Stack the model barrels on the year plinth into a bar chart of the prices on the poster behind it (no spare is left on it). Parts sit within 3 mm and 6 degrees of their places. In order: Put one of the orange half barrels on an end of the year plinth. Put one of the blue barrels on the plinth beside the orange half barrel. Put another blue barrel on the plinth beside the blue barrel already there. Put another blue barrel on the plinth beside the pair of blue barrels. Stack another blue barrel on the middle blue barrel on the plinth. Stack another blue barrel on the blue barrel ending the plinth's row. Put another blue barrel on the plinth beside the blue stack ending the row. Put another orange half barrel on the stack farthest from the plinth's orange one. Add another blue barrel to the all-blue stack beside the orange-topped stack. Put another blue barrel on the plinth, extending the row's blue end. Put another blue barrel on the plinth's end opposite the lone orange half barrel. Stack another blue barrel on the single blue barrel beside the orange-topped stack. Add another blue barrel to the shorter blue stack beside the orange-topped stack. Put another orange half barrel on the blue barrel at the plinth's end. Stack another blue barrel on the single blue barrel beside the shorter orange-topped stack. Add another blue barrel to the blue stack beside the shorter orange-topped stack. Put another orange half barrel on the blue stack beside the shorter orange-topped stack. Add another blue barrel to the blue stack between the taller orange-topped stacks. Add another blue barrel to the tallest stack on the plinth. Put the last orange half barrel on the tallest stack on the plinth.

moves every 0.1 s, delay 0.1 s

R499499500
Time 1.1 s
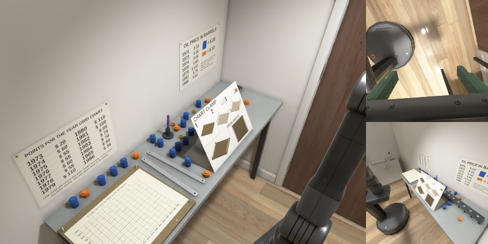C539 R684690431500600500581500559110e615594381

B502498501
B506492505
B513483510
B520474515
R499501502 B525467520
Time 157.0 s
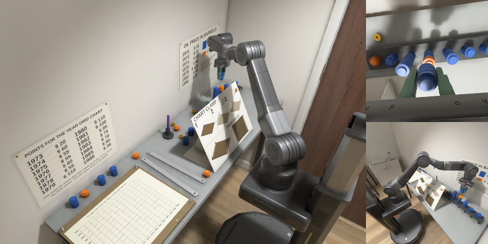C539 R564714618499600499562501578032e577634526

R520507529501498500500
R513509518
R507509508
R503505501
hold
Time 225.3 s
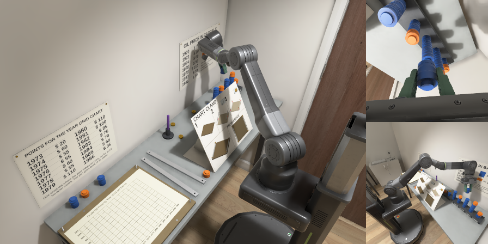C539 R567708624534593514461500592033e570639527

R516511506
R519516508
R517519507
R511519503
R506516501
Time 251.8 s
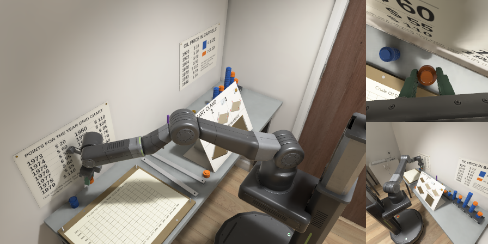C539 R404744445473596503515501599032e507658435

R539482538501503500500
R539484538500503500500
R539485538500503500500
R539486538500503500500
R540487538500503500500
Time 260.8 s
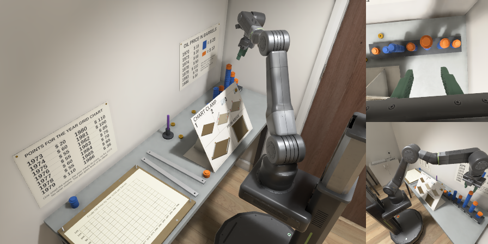C539 R588682618479597515560501580050e597618516

hold
hold
hold
hold
hold
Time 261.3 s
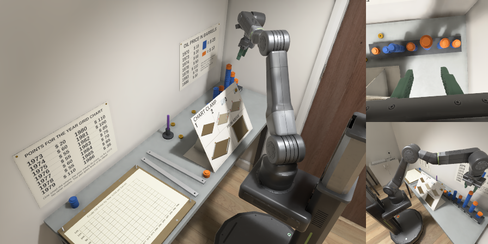C539 R588682618479597515560501580050e597618516

hold
hold
hold
hold
hold
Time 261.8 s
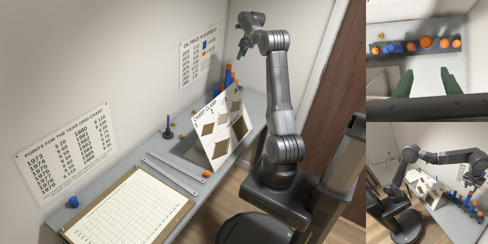C539 R588682618479597515560501580050e597618516

done
